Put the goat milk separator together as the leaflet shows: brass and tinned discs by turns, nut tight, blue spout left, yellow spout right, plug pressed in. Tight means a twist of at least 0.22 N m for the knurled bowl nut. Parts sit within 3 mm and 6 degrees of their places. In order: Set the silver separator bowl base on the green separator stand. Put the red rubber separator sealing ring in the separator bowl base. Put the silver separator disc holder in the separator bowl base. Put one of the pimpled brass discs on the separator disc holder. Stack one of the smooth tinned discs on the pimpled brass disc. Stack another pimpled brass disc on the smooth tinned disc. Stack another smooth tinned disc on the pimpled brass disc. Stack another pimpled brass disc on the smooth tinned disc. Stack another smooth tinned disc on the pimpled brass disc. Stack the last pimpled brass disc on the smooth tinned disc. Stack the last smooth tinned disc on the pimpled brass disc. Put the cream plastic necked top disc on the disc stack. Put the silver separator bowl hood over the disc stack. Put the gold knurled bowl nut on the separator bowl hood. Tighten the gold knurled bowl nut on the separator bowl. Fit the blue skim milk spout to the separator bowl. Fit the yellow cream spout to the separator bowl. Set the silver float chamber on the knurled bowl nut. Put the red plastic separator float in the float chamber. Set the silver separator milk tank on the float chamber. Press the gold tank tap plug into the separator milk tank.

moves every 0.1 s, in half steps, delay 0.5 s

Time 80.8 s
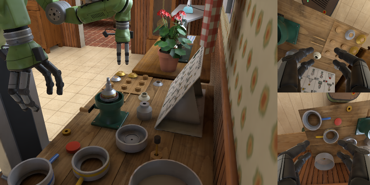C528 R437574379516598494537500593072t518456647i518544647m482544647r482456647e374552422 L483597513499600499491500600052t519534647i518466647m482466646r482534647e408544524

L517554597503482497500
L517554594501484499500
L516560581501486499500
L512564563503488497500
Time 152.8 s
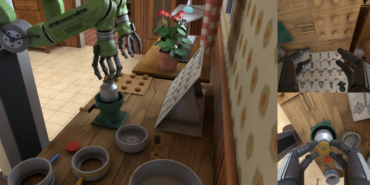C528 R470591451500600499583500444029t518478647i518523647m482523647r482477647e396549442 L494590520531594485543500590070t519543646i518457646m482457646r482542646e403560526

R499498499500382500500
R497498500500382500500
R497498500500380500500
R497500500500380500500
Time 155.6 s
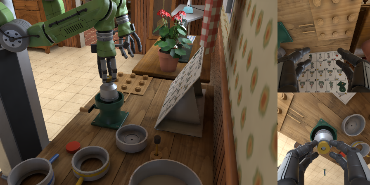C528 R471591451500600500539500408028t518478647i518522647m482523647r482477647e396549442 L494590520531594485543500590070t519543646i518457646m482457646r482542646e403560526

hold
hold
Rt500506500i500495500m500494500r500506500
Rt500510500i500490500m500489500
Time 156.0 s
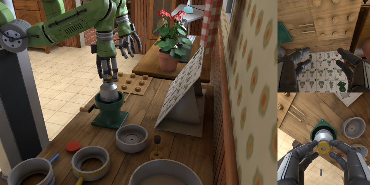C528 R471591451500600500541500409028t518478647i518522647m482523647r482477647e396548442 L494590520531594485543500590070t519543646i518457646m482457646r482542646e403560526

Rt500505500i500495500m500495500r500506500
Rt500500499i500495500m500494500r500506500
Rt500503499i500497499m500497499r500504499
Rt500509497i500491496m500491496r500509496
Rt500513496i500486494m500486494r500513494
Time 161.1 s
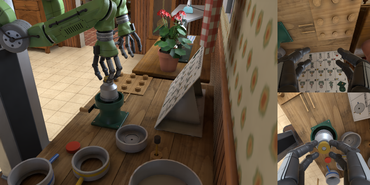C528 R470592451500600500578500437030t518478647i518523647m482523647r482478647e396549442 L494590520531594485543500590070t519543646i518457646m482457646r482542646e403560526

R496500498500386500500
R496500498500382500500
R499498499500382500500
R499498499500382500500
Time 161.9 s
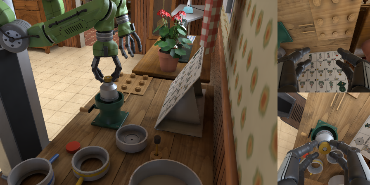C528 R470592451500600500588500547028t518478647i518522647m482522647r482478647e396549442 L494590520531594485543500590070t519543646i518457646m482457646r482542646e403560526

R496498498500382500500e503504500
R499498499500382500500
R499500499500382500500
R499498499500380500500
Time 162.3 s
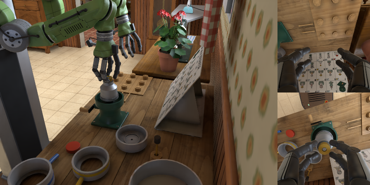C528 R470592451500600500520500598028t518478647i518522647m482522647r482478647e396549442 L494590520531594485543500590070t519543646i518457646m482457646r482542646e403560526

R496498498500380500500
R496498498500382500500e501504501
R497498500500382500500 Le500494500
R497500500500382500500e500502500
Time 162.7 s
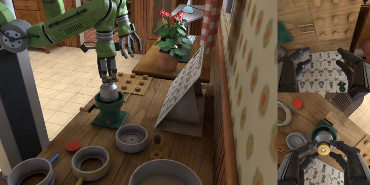C528 R470592451500600500447500585028t518478647i518522647m482522647r482478647e396549442 L494590520531594485543500590070t519543646i518457646m482457646r482542646e403561526

R497498500501380499500 Le500492500
R496500498500382500500e500506500
R499496499500382500500 Le500492500
R496500498500382500500e500506500
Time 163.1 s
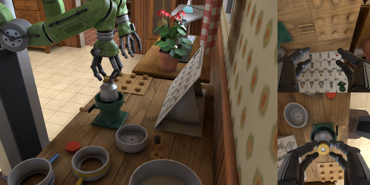C528 R470592451500600500401500514028t518478647i518522647m482522647r482478647e396549442 L493591520531594485543500590070t519543646i518457646m482457646r482542646e403561526

R499496499501380499500 Le500492500
R496500498500380500500e500506500
R497496500500390500500 Le500494500
R497502500500408500500e501504499
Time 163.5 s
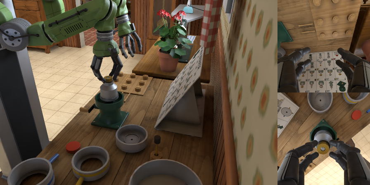C528 R470592451500600500426499433028t518478647i518522647m482522647r482478647e396548442 L494591520531594485543500590070t519543646i518457646m482457646r482542646e403561526

R500496500501436499500 Le500494500
R496500498500470500500
hold
hold
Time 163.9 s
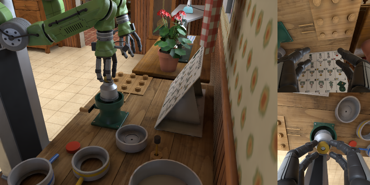C528 R470592451500600499504499400028t518478647i518522647m482522647r482478647e396548442 L494591520531594485543500590070t519543646i518457646m482457646r482542646e403561526

hold
Rt500505500i500495500m500494500r500506500
Ri500490500m500490500
Rt500505500i500495500m500495500r500506500
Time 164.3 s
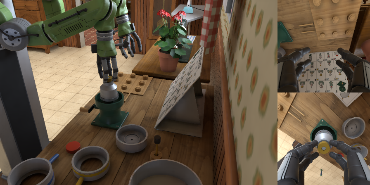C528 R470592451500600500541500409028t518478647i518522647m482522647r482478647e396548442 L494590520531594485543500590070t519543646i518457646m482457646r482542646e403560526

Rt500505500i500495500m500494500r500506500
Rt500502499i500496499m500497499r500503499
Rt500505498i500491497m500492497r500507497
hold
Rt500505498r500505498
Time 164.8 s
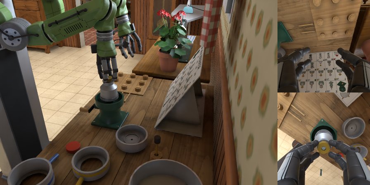C528 R470592451500600500541500409019t518482647i518517647m482516647r482483647e396548442 L494590520531594485543500590070t519543646i518457646m482457646r482542646e403560526

R497498500500516500500t500506497i500491496m500495498r500505498
R497498500500546500500t500508497i500489495m500494497r500507497
R497498500500578500500
R499498499501602499500t500507498m500494498r500506498
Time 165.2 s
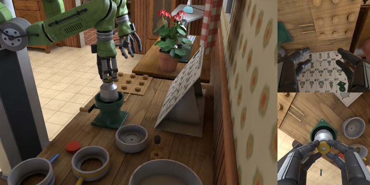C528 R470592451500600500541500409015t518484646i518515647m482511645r482488645e396548442 L494590520531594485543500590070t519543646i518457646m482457646r482542646e403560526

R497498497500614500500i500489496m500492497r500508497
R496498498500618500500t499508497i500487495m500490496r500509496
R497498500500618500500t499509496i500486494m500489495r500511495
R497498500500618500500
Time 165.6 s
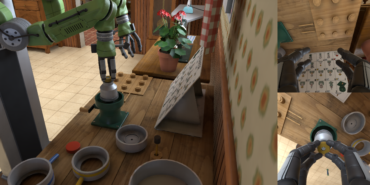C528 R470592451500600500511500401013t519485646i518514646m482510645r482489645e396548442 L494590520531594485543500590070t519543646i518457646m482457646r482542646e403560526

R497498497500620500500
R497498497500620500500
R497498497499618501500
R497498497499618501500
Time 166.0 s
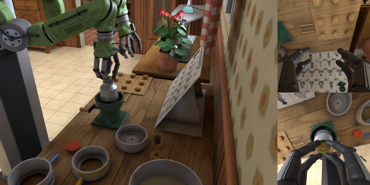C528 R470592451500600500425500434011t519486646i518513645m482509644r482489645e396548442 L494590520531594485543500590070t519543646i518457646m482457646r482542646e403560526

R496498498500618500500
R496498498500620500500
R496498498500620500500
R496498498499618501500
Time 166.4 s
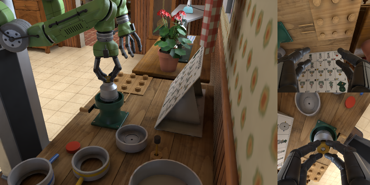C528 R470592451500600501400500505011t519486646i518513645m482509644r482489645e396549442 L494590520531594485543500590070t519543646i518457646m482457646r482542646e403560526

R496498498499618501500
R496498498500618500500
R496498498500620500500
R494498497501620501500
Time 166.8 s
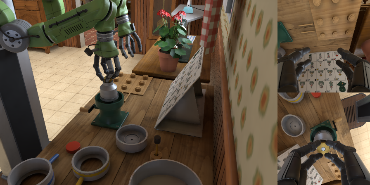C528 R471592451500600501440500580011t519486646i518513645m482509644r482489644e396549442 L494590520531594485543500590070t519543646i518457646m482457646r482542646e403560526

R496498498501618501500
R496498498500618500500
R494498500500618500500
R494498500500618500500
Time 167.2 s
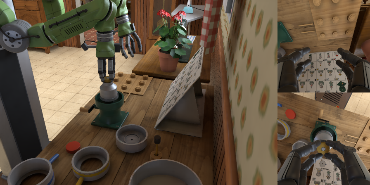C528 R471592451500600500522500598011t519486646i518513645m482509644r482489644e396549442 L494590520531594485543500590070t519543646i518457646m482457646r482542646e403560526

R497498500500618500500
R497498500500618500500
R497498500500610500500
R497498500500594500500
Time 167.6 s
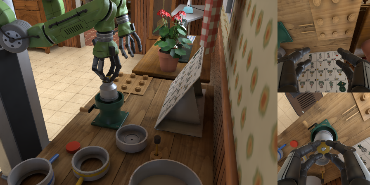C528 R470592451500600500589500546011t519486646i518513645m482509644r482489644e396550442 L494590520531594485543500590070t519543646i518457646m482457646r482542646e403560526

R496498498500564500500
R496496498501530499500
Rt499507498i500489496m500492497r500508497
Rt499505498i500492497m500495498r500506498
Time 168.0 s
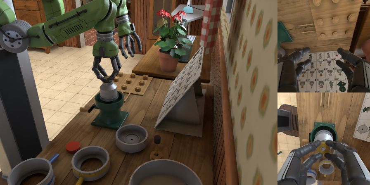C528 R470592451500600500593500464011t519486646i518513645m482509644r482489644e396549442 L494590520531594485543500590070t519543646i518457646m482457646r482542646e403560526

R497496500500500500500
R497498500t500504498i500493497m500496498r500505498
Rt500500499i500499499m500502500r500499500
Rt500495500i500506500m500510501r500492501
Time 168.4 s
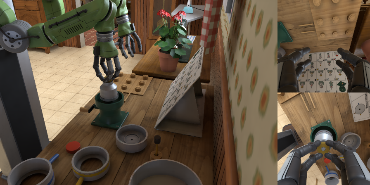C528 R470592451500600500579500438011t519486646i518513645m482509644r482489645e396550442 L494590520531594485543500590070t519543646i518457646m482457646r482542646e403560526

Rt499493501i500508501m500512502r500489502
Rt499493501i500508501m500512502r500489502
Rt500497501i500507501m500507501r500494501
Ri500503500m500502500r500498500
Ri500501500
R497498500500484500500i500499500
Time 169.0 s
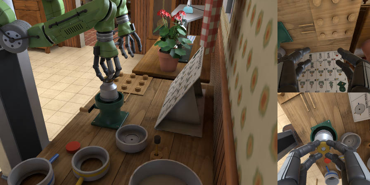C528 R470592451500600500579500438021t519481646i518518646m482517646r482483646e396549442 L494590520531594485543500590070t519543646i518457646m482457646r482542646e403560526

R497498500500456500500
R496498498500426500500i500499500
R497500497500404500500
R499498499500394500500
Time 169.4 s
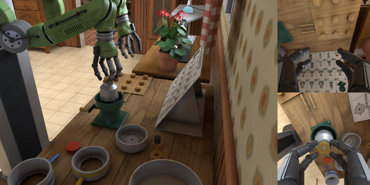C528 R470592451500600500579500438029t519478647i518523647m482523646r482478647e396550442 L494590520531594485543500590070t519543646i518457646m482457646r482542646e403560526

R499498499499390499500
R497498500500388500500
R497498500500388500500
R497498500501388499500
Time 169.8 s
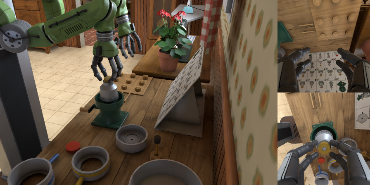C528 R470592451500600500596500473028t519478647i518523647m482523646r482478647e396549442 L494590520531594485543500590070t519543646i518457646m482457646r482542646e403560526

R497498500501390499500
R496500498500390500500
R496500498500390500500
R499498499500388500500
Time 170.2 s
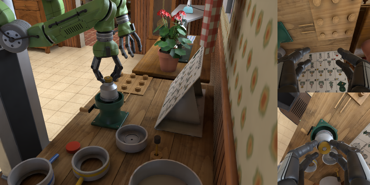C528 R470592451500600500586500552028t519478647i518522647m482523646r482478647e396549442 L494590520531594485543500590070t519543646i518457646m482457646r482542646e403560526

R499498499500388500500e504504502
R497498500499388499500 Le503500500
R497498500500390500500e501502501
R497498500500390500500 Le500494500
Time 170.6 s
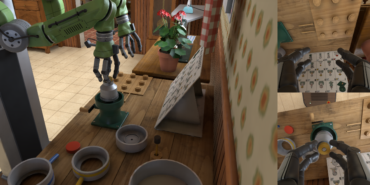C528 R470592451500600501521499598028t519478647i518522647m482523646r482478647e396549441 L494590520531594485543500590070t519543646i518457646m482457646r482542646e403560526

R496500498500388500500e503504500
R497498500501388499500 Le500496500
R497500500500390500500
R499496499499388499500e503500500
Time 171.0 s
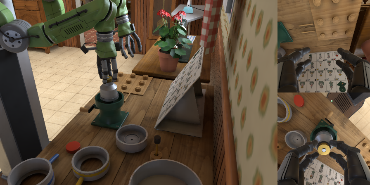C528 R470592451500600500443500582028t519478647i518522647m482523646r482478647e396549442 L494590520531594485543500590070t519543646i518457646m482457646r482542646e403561526

R496500498500388500500 Le500500500
R499498499501398499500e501502499
R499496499501414499500
R496500498500440500500
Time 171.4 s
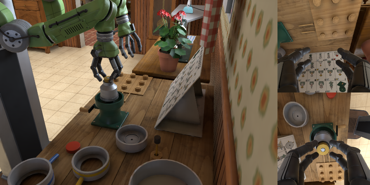C528 R470592451499600500401499514028t519478647i518522647m482523646r482478647e396548442 L494590520531594485543500590070t519543646i518457646m482457646r482542646e403560526

R497498500500472500500
R497500500500492500500
hold
hold
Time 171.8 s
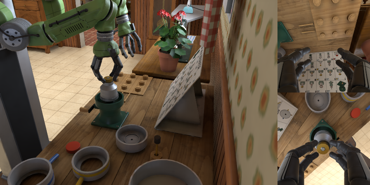C528 R470592451500600500419500441028t519478647i518522647m482523646r482478647e396549442 L494591520531594485543500590070t519543646i518457646m482457646r482542646e403561526

Rt500505500i500494500m500495500r500506500
Ri500490500m500489500r500510500
Rt500506500i500495500m500490500r500505500
Rt500506500i500495500m500495500r500505500
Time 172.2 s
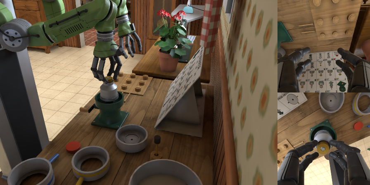C528 R470592451499600500433500426028t519478647i518522647m482523646r482478647e396548442 L494590520531594485543500590070t519543646i518457646m482457646r482542646e403561526

Rt500502499i500497499m500499499r500503499
Rt500505498i500492497m500494497r500509497
Rt500508496i500487494m500488495r500513494
R496498498t500509496i500486494m500488495r500514494
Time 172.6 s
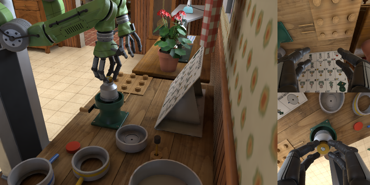C528 R470592451499600500433500426017t519483647i518516647m482515647r482484647e396548442 L494590520531594485543500590070t519543646i518457646m482457646r482542646e403561526

R496498498500518500500t499506497i500490496m500493497r500509496
R497496500500548500500t499507498i500490497r500510497
R497496500500578500500m500494498
R499498499500602500500
R497498497500616500500t499508497i500488495m500491497r500511496
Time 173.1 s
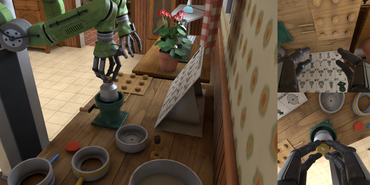C528 R470592451499600500433499426010t519486646i518513645m482510645r482488645e396548442 L494590520531594485543500590070t519543646i518457646m482457646r482542646e403561526

R496498498500620500500t499509496i500486494m500489496r500513495
R496498498500620500500t500510496i500485493m500488495r500514494
R497498497500620500500
R497498497500620500500
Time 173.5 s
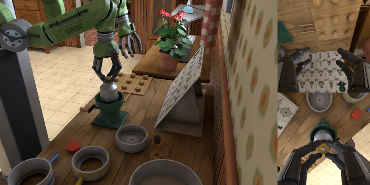C528 R470592451499600500405499470010t519487646i518513646m482511645r482488646e397549442 L494590520531594485543500590070t519543646i518457646m482457646r482542646e403561526

R496498498500620500500t499509496
R496498498500610500500
R496498498500594500500
R496498498500578500500
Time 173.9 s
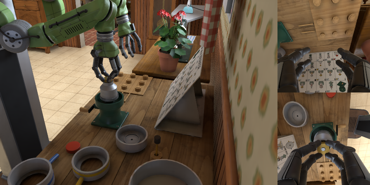C528 R470592451500600501416499554008t519487646i518512646m482510645r482488646e396550442 L494590520531594485543500590070t519543646i518457646m482457646r482542646e403561526

R496498498500568500500
R496498498500560500500
R496498498501554501500
R496498498501540501500t499511495r500509495
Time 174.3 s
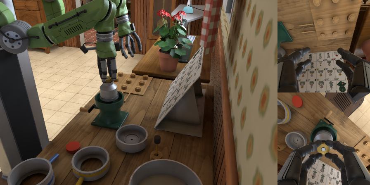C528 R471592451501600501487499599008t519488646i518512646m482510645r482489646e396550442 L494590520531594485543500590070t519543646i518457646m482457646r482542646e403561526

R494498500500520500500t499511495m500492496r500507496
hold
hold
R494496500500540500500
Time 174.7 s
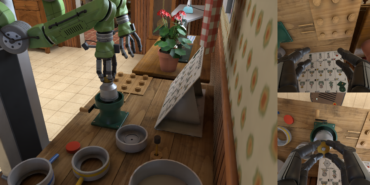C528 R471592451501600501528499596011t519486646i518513646m482508644r482493645e396550442 L494590520531594485543500590070t519543646i518457646m482457646r482542646e403561526

R494496500500574500500i500484493m500493497r500506497
R494496500500558500500
R493496498500524500500
Rm500494498r500504498
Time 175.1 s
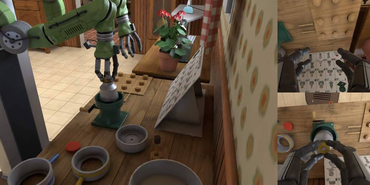C528 R471593451501600500532499595012t519485646i518513646m482508644r482493645e396550442 L494590520531594485543500590070t519543646i518457646m482457646r482542646e403561526

hold
R493496501500510500500
R493496501500542500500
R493496501500572500500
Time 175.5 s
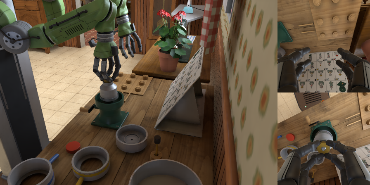C528 R471593451500600500562499579013t518484646i518513646m482508644r482494645e396550442 L494590520531594485543500590070t519543646i518457646m482457646r482542646e403561526

R493496501500558500500
hold
Rt500513495i500483493m500493497r500502498
hold
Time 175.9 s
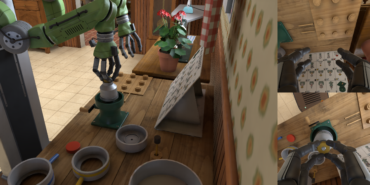C528 R471593451500600500570500572013t518484646i518513646m482508644r482494645e396550442 L494590520531594485543500590070t519543646i518457646m482457646r482542646e403561526

R493496501499504499500
R492496500499482499500t499511495i500484493m500490495r500508495
R492496500500462500500
R494496500500470500500
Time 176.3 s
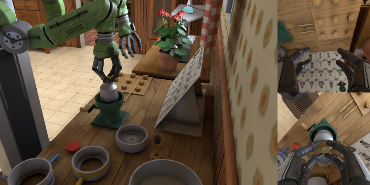C528 R471593451500600500584500555013t519485646i518513646m482508645r482495645e396550442 L494590520531594485543500590070t519543646i518457646m482457646r482542646e403561526

R496496501500488500500
Rt499507498i500489496m500497499r500505498
hold
hold
hold
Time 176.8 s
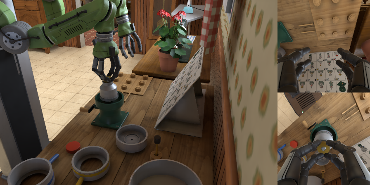C528 R470592451501600500573499569012t520486646i518513646m482507644r482493645e396550442 L494590520531594485543500590070t519543646i518457646m482457646r482542646e403561526

R496498498t499504499i500494498m500498500r500503499
Rt500500499i500499500m500500499r500501500
Rt500499500i500501500m500501500r500499500
Rt500498500i500501500m500502500r500498500
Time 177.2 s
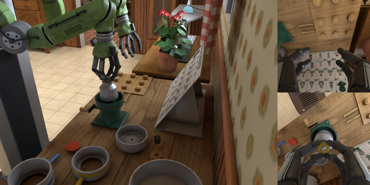C528 R470592451501600500571499570012t520485647i518514646m482507644r482493645e396550442 L494590520531594485543500590070t519543646i518457646m482457646r482542646e403561526

Rt500498500i500502499m500503500r500497500
Rt500497500i500502499m500503500r500496500
Rt499491500i500508500m500514502r500485501
Rt498486500i500515500m500519502r500476501
Rt499484500i500520500m500525502r500473501
Rt499484500i500519500m500527501r500479501
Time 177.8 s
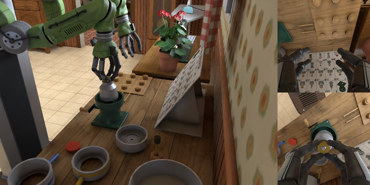C528 R470592451501600500571499570019t520482647i518517647m482509644r482491645e396550442 L494590520531594485543500590070t519543646i518457646m482457646r482542646e403561526

R499498499t500483500i500517500m500522501r500483501
Rt500483500i500516500m500518500r500484500
Rt500482500i500517500m500516500r500483500
Rt500482500i500518500m500516500r500482500
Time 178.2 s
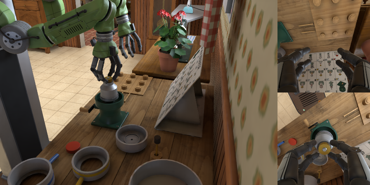C528 R470592451501600500571499570045t519469647i518530647m482526646r482471646e396550442 L494590520531594485543500590070t519543646i518457646m482457646r482542646e403561526

Rt500482500i500519500m500518500r500481500
Rt500486500i500517499m500517499r500483499
Rm500511499r500489499
Rt500495500i500504500
